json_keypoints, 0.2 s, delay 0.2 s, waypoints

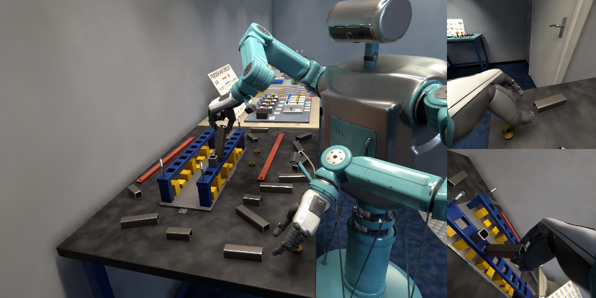R 534 -152 201, -9 -35 -93, 78 -60 15, 10, tips 17 29 124, 16 63 125, 7 45 63. L 560 232 54, 54 -34 -77, -53 -85 0, 28, tips 15 -17 124, 15 -76 125, 6 -43 75. Base. Camera 818 674 502, -30 -87 -39, -93 36 -8
{"right": {"points": [544.4, -110.7, 313.2, 522.2, -143.2, 198.9, 545.5, -161.1, 203.3], "thumb": [16.6, 29.0, 124.0], "index": [16.0, 62.6, 125.2], "middle": [6.7, 44.9, 63.0]}, "left": {"points": [495.0, 273.0, 146.2, 547.3, 211.7, 54.1, 572.6, 252.0, 54.0], "thumb": [14.7, -17.1, 124.3], "index": [15.4, -76.1, 125.5], "middle": [5.8, -43.3, 74.5]}, "base": [0.0, 0.0, 0.000]}

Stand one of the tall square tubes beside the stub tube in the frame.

{"right": {"points": [583.6, -106.8, 305.2, 545.8, -143.6, 197.0, 561.7, -155.7, 197.4], "thumb": [20.3, 59.1, 112.0], "index": [21.6, 32.4, 111.5], "middle": [6.7, 45.0, 63.0]}, "left": {"points": [495.0, 273.6, 146.0, 547.1, 211.8, 54.2, 572.7, 251.7, 54.1], "thumb": [14.8, -17.4, 124.3], "index": [14.9, -75.7, 125.2], "middle": [5.7, -43.2, 74.6]}, "base": [-0.2, -0.2, 0.000]}
